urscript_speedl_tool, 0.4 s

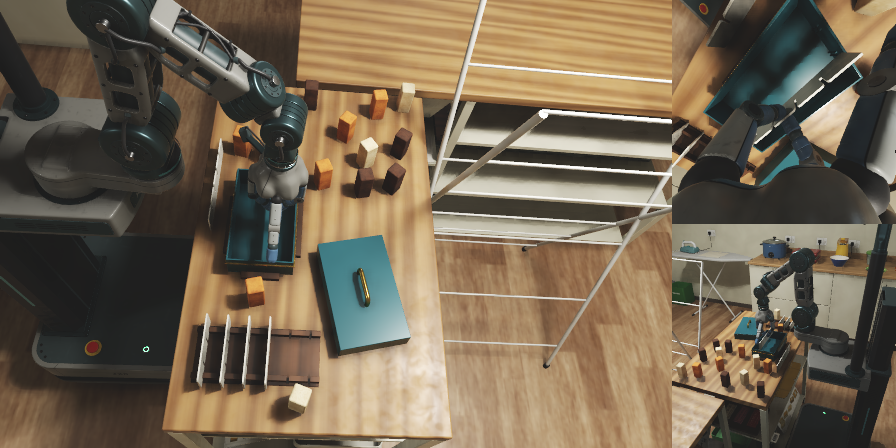R -35 910 552, -6 100 1, 100 6 -1, 0, tips 0 -9 158, 129 0 133, 0 8 157, -129 0 133. Base. Camera 1011, 9 87 49, 100 -10 0

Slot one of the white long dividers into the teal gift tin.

speedl(in_tool([-0.003, 0.000, 0.006, 0.00, 0.00, 0.00]), a=5)
rq_move(255)
set_thumb([0.000, 0.000, 0.000])
set_index([0.000, 0.000, 0.000])
set_middle([0.000, 0.000, 0.000])
set_ring([0.000, 0.000, 0.000])
set_base([0.000, 0.000, 0.000])
